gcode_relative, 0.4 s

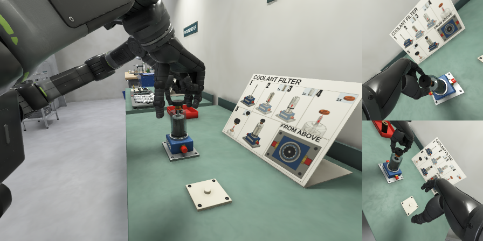R 540 -153 1089, 0 0 -100, 86 50 0, 83, tips 15 -3 125, 24 96 126, 6 96 125, -10 40 66, -21 39 60. L 607 90 1046, 0 0 -100, -100 0 0, 22, tips 14 -21 125, 16 -72 126, 6 -44 70, -10 -41 63, -22 -41 57. Camera 440 -517 1183, 27 91 -32, 96 -29 -3

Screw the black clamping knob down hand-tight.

T1 G91 G1 X-0.2 Y-0.2 Z0.0 A0.0 B0.0 C0.0 S83.9
T2 G91 G1 X0.0 Y-0.2 Z0.0 A0.0 B0.0 C0.0 S0.0
T2 M100 (thumb) -6.4 -5.6 0.8
T2 M100 (index) 6.7 3.2 0.4
